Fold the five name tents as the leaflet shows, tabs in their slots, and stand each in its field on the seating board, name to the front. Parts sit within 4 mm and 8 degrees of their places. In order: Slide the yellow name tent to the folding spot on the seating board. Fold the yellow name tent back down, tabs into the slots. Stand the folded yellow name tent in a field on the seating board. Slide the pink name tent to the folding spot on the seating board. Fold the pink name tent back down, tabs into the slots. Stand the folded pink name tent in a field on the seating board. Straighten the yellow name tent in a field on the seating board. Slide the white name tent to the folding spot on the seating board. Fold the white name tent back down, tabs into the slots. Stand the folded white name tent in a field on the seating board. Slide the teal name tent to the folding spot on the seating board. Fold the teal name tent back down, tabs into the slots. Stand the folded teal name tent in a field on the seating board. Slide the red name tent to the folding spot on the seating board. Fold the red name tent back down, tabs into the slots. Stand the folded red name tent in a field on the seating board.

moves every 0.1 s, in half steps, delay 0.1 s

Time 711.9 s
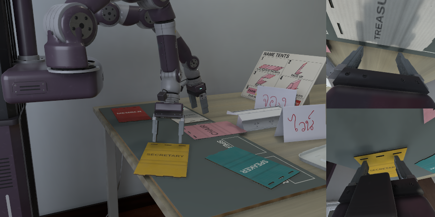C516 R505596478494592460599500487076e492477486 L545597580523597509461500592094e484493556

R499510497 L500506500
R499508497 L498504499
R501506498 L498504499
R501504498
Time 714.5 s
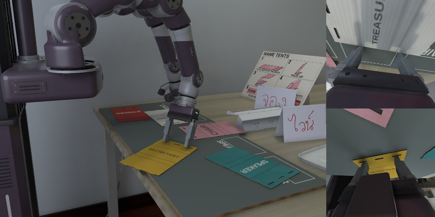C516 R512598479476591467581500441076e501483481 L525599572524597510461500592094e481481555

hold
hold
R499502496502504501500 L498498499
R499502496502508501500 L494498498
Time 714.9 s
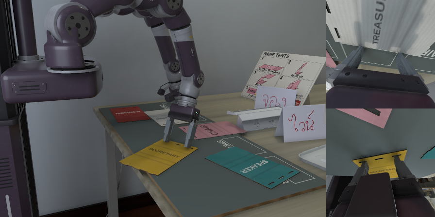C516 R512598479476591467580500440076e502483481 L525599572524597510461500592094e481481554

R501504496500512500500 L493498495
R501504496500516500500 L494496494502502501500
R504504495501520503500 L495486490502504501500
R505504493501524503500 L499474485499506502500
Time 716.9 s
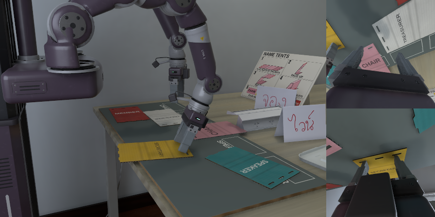C516 R514598474461592497507499400076e510482464 L516572535500600500530500596094e476458532

R482506485501528503500
R482508485502526501500 L498500499
R474506483501526503500
R469506481501526503500
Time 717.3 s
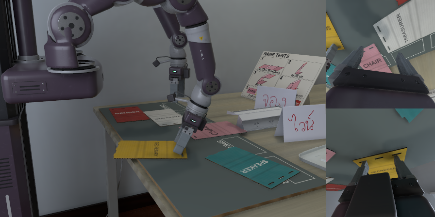C516 R513598472460592503490499401076e510481461 L516572535500600500530500595094e476458532

R464508481502524501500
R462506482502524501500
R464506483504520501500
R471506486504516501500
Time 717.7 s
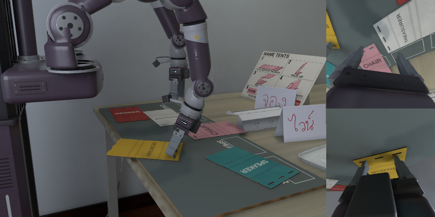C516 R506598468462592511470499404076e509478456 L516572535500600500530500595094e476458532

R474506489501512503500
R484506492502510501500
R487506495
hold
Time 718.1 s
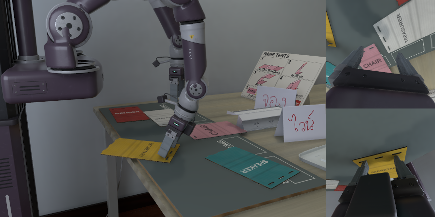C516 R503598466462592514464499407076e509478454 L516572535500600500530500595094e476458532

hold
R494506500
R494504500
R494492498
R495476496
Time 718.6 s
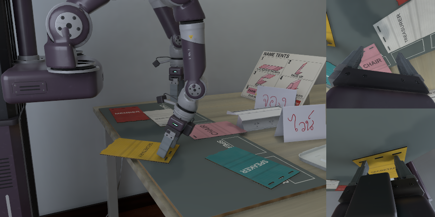C516 R503598466462592514463499407076e509477454 L516572535500600500530500595094e476458532

R497454490501498496500
R495440484500496494488
R491430471496492486500
R487424457495486479477
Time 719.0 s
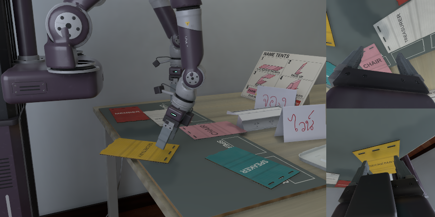C516 R502588463465593514464501407064e506469452 L516572535500600500530500595094e476458532

R483422450493484477500
R483424445493484477488
R484424442491482476500
R482426441491482476490
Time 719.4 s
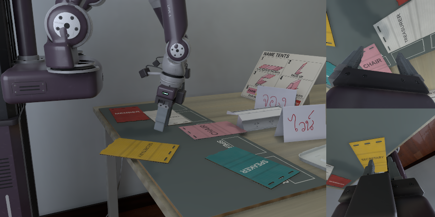C516 R499571452482598507475502403040e493450446 L516572535500600500530500595094e476458532

R483438450493486478500
R488450460493488483500
R493460470494490487500
R495470479495494490500
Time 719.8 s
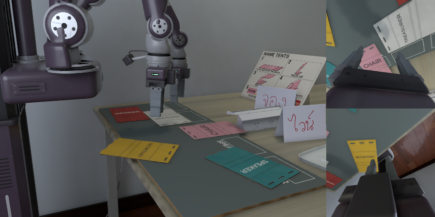C516 R496559442497600502486501401030e476437440 L515572535500600500530500595094e476458532

R497484490498496495500
hold
R498498499
R498498499
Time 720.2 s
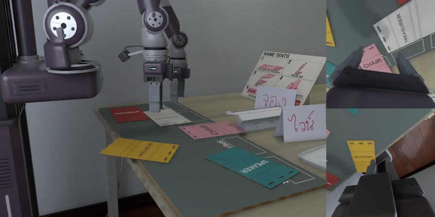C516 R496556440500600500488500401030e471434439 L516572535500600500530500595094e476458532

hold
R499500496498498499500
R506504487498490499500
R514510477497478497500e527506490
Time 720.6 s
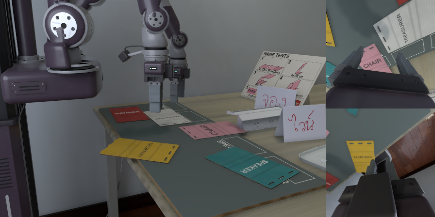C516 R496556439500600500490500401030e471434439 L516572535500600500530500595094e476458532

R521518465496466494500e537510485 Le502498501
R526524456494454494500e543516479 Le500500500
R530530449494442494500
R532536443496432492500
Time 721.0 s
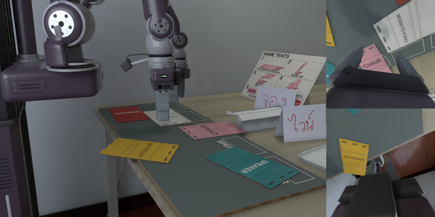C516 R501561432504600497518497402030e478436436 L516572535500600500530500595094e476458532

R530544443499422491500
R526550450502414488500e544546435
R519554458507406486500e535554423 Le498502499
R503556472515402482500
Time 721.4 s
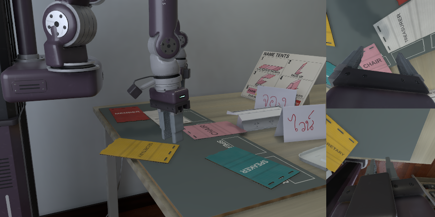C516 R507572420511599503570495428030e491444424 L516572535500600500530500595094e476458532

R489558488523400476500
R475556506529400470500
R458548524535402461500
R443536542541408455500
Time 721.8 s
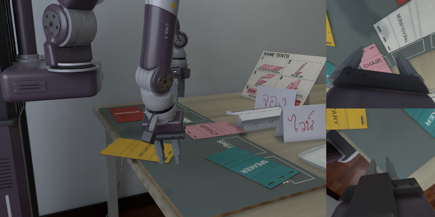C516 R503586420517592537598482500030e495464397 L516572535500600500530500595094e476458532

R426520561547414449500
R414502576554424442500 L497498501
R407484586557434439500
R406468588558446437500
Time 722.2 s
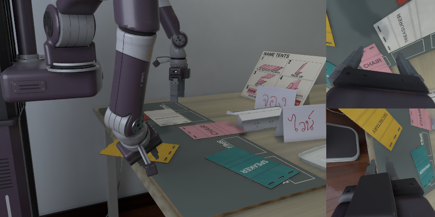C516 R489588432517567572575444535030e488479382 L516572535500600500530500595094e476458532

R411454581556458437500
R421448570553468440500e452592437 Le498500499
R429448558547476444500e459582446
R439452547540482450500
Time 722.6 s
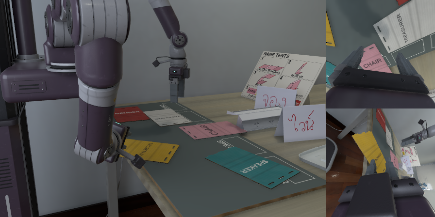C516 R469577450513522597525405518030e472503366 L516572535500600500530500595094e475458532

R452458534533488461500
R464468526525492471500
R476482515515494482500
R489492507
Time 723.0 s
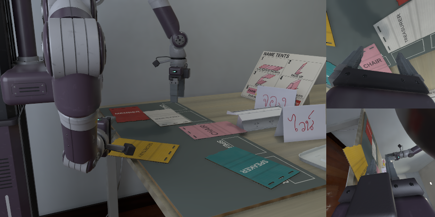C516 R462571455510501599500400501030e466511365 L515572535500600500530500595094e475458532

R497496503503498499500
hold
hold
Re504500501 Le509492499
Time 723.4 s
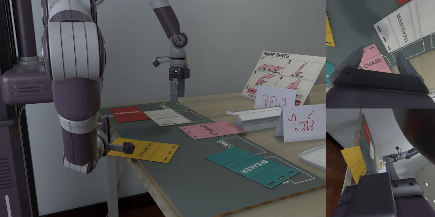C516 R461571455509500600500400500030e466511365 L516572535500600500530500595094e475458532

hold
R497500503
hold
hold
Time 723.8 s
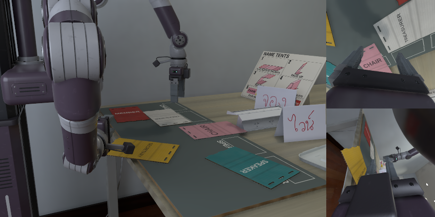C516 R461571455509500600500400500030e466512365 L516572535500600500530500595094e476458532

hold
R499498502 L499500502501500498500
L504508501503502497500
L513522498506506494500
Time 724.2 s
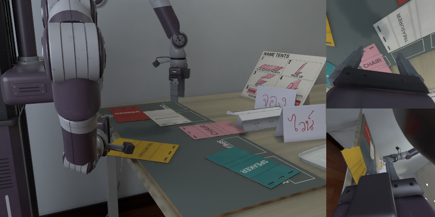C516 R461571456509500600500400500030e466512365 L516572535501600500530499595094e476458532

L523536495510508491500
L534548486512514485500
L548556476512526479500
L573552462510550470500
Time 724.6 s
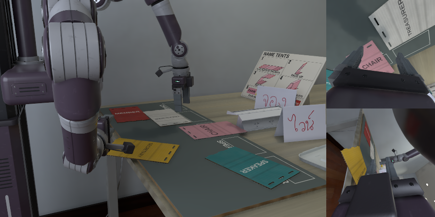C516 R461571456509500600500400500030e466512365 L522581533509599507538490592094e480464529

L602536444509586456500
L620516417510622446500
L613500382512644441500
L587488352514658435500
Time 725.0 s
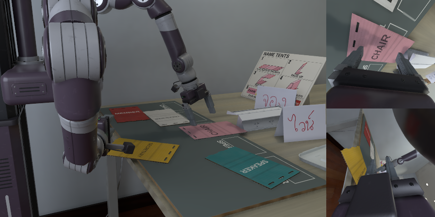C516 R461571456509500600500400500030e466512365 L547589515545589491585460534094e484478522

L550478348520666429500
L518472375526656424500
L494470407529642421500
L474472428527632421500
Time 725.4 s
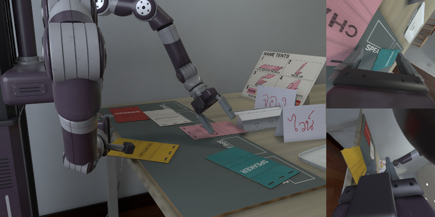C516 R461571455509500600500400500030e466512365 L553585489551570451547429448094e485486521

L457476441526626420500
L440482452522620419500
L430488465514612422500
L425492478508604427500
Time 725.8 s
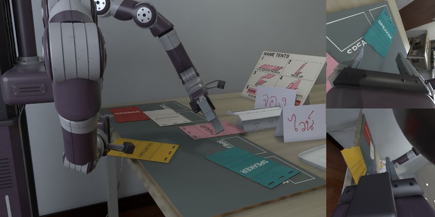C516 R461571456509500600500400500030e466512365 L544581477530557424448443436094e485492524

L423496490503594436500
L427498498501582443500
L435500505497570453500
L444500510496558463500
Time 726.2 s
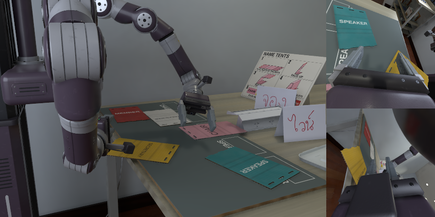C516 R461571456509500600500400500030e466512365 L529581475502553415403481486094e485496526

L454500512497544472500
L468500508496530480500
L484500505497518490500
L492498504
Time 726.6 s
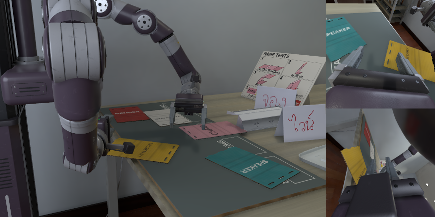C516 R461571456509500600500400500030e466512365 L521581477487552415401500515094e484498527

hold
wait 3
Le470522500
L497498503
hold
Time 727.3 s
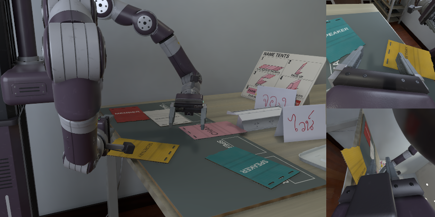C516 R461571456509500600500400500030e466512365 L520581477486551415401500516094e484498527

hold
hold
R497506501 L498504499
R497516503 L496512499501500498500
R495526502 L496518501
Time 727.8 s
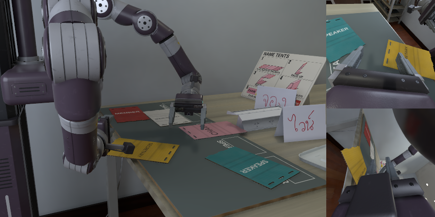C516 R461572456509500600500400500030e466513365 L520582477486551415401500516094e484499527

R496536501 L497524501
R497546501 L498532499499500497500
R497552501 L498538499
R498554499498502499500 L498534499499500497500
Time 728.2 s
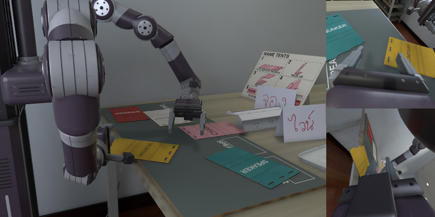C516 R461580456509499600500400499030e465522366 L520588477486551415401501517094e485506527

R498556499498502499486 L498528499
R498554499 L498520499501500498500
R499554504 L499514502
R500546517 L499510502501500498500
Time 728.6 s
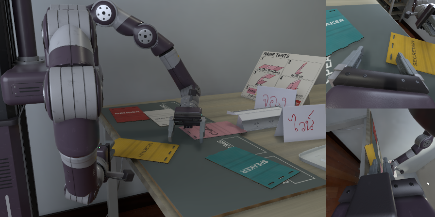C516 R461591455510499599500400499016e463530368 L520593477486551415401502517094e485510527

R500534530 L498506499
R501520539 L497504501
R501508539 L497504501
R502502532 L499504502
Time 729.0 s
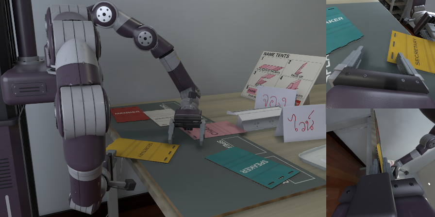C516 R462599461510499600500400499016e466538373 L520595477487552415402503517094e485512527

R500500523 L497506501
hold
R499500504
hold
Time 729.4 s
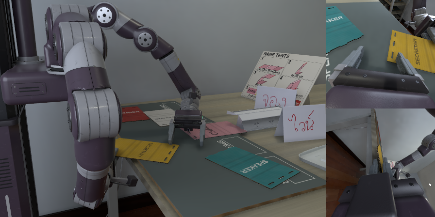C516 R462599466510500600500400500016e469540376 L520596477486551415401502517094e485513527

R499498502
hold
R497498501500500500484
hold
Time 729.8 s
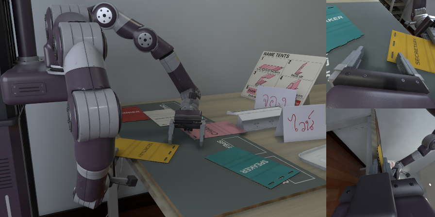C516 R462599466510500599500400500011e469540376 L520596477486551415401501517094e485513527

hold
hold
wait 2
R500496500501500504500
R500494500501500509500
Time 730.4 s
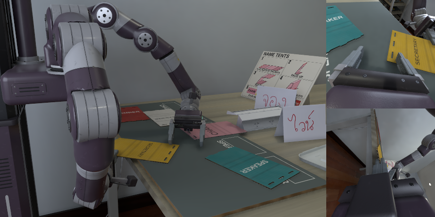C516 R462599466510500599500400500002e469540376 L520596477486551415401501517094e485513527

R500490500504500514500
R500488500506500519500
R500484500506500525500
R499482502507502530500
